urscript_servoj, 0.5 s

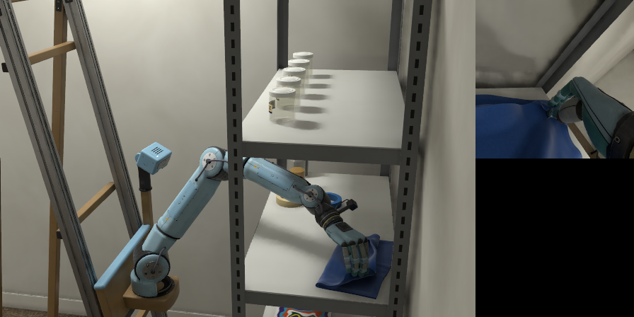R joints -24 32 -55 81 -18 23 49, 979 -316 995, 30 -35 -89, 58 -67 46, 1, tips 13 37 125, 21 53 126, 4 53 127, -13 47 122, -28 48 109. Torso joints 344. Camera 941 -1700 1815, -20 92 -34, 98 20 -2
servoj([-0.4105, 0.5525, -0.9622, 1.4110, -0.3112, 0.4101, 0.8535])
rq_move(253)
set_thumb([0.013, 0.037, 0.125])
set_index([0.021, 0.053, 0.126])
set_middle([0.004, 0.053, 0.127])
set_ring([-0.013, 0.047, 0.122])
set_little([-0.028, 0.048, 0.109])
set_torso([0.344])

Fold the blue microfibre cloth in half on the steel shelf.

servoj([-0.4152, 0.5835, -0.9829, 1.4072, -0.3076, 0.3992, 0.8859])
rq_move(255)
set_thumb([0.016, 0.053, 0.120])
set_index([0.020, 0.044, 0.122])
set_middle([0.004, 0.046, 0.124])
set_ring([-0.013, 0.048, 0.122])
set_little([-0.028, 0.049, 0.109])
